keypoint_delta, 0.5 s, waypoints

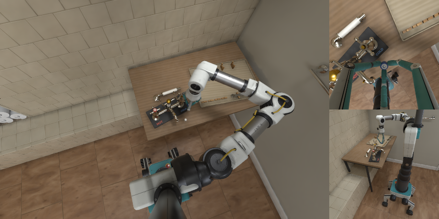R 152 897 375, 1 100 1, 70 0 -71, 18, tips 0 -16 198, 14 8 199, -13 7 198. Base. Camera 1816, 0 93 36, 100 0 0

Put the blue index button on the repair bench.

R525623463511500487490500508t500513496i479489491m520491492 B500500500
